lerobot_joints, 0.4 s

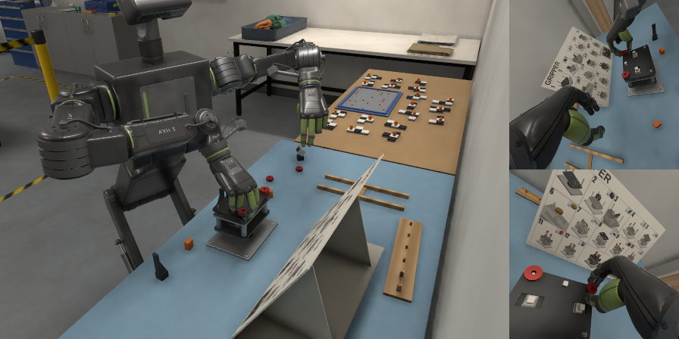R joints 95 23 -97 119 55 -83 92, 435 1 131, 1 1 -100, 99 14 1, 17, tips 15 30 124, 24 63 125, 6 63 125, -10 41 57, -22 41 52. L joints 128 87 -111 132 96 -64 10, 365 271 214, 1 0 -100, -80 60 0, 30, tips 16 -24 124, 23 -69 126, 6 -69 126, -9 -40 66, -21 -39 60. Torso joints 374. Base. Camera 1053 -429 673, -69 52 -50, 61 79 -2
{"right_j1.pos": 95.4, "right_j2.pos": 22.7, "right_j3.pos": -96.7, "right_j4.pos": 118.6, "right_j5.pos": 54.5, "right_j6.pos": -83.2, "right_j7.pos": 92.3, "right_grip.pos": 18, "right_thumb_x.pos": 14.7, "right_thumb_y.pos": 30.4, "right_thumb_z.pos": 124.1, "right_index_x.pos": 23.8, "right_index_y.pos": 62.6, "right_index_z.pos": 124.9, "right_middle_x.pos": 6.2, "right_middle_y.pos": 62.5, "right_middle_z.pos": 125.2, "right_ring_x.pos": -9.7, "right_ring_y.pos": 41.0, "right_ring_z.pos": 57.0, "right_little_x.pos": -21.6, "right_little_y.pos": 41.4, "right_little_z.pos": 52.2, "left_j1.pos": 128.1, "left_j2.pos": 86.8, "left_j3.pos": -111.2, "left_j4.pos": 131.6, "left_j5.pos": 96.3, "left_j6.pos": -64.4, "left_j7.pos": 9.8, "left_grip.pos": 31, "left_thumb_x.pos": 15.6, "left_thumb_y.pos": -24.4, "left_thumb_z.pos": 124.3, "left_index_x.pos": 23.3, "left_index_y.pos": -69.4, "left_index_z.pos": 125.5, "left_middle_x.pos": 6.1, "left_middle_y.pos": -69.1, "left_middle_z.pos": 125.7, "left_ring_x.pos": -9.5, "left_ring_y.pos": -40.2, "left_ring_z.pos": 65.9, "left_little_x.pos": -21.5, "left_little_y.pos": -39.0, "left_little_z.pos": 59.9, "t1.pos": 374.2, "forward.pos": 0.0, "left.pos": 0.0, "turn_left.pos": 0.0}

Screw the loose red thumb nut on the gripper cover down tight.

{"right_j1.pos": 100.1, "right_j2.pos": 5.5, "right_j3.pos": -101.4, "right_j4.pos": 103.2, "right_j5.pos": 72.2, "right_j6.pos": -104.8, "right_j7.pos": 135.3, "right_grip.pos": 3, "right_thumb_x.pos": 16.7, "right_thumb_y.pos": 43.2, "right_thumb_z.pos": 120.0, "right_index_x.pos": 22.7, "right_index_y.pos": 56.7, "right_index_z.pos": 123.1, "right_middle_x.pos": 5.9, "right_middle_y.pos": 54.8, "right_middle_z.pos": 122.2, "right_ring_x.pos": -10.2, "right_ring_y.pos": 43.4, "right_ring_z.pos": 55.7, "right_little_x.pos": -21.5, "right_little_y.pos": 42.0, "right_little_z.pos": 50.7, "left_j1.pos": 127.9, "left_j2.pos": 86.9, "left_j3.pos": -111.3, "left_j4.pos": 131.7, "left_j5.pos": 96.1, "left_j6.pos": -64.2, "left_j7.pos": 9.8, "left_grip.pos": 30, "left_thumb_x.pos": 15.7, "left_thumb_y.pos": -25.1, "left_thumb_z.pos": 124.0, "left_index_x.pos": 23.3, "left_index_y.pos": -69.3, "left_index_z.pos": 125.5, "left_middle_x.pos": 6.1, "left_middle_y.pos": -68.9, "left_middle_z.pos": 125.2, "left_ring_x.pos": -9.6, "left_ring_y.pos": -39.4, "left_ring_z.pos": 65.4, "left_little_x.pos": -21.3, "left_little_y.pos": -39.1, "left_little_z.pos": 59.3, "t1.pos": 375.7, "forward.pos": 0.0, "left.pos": 0.1, "turn_left.pos": 0.0}
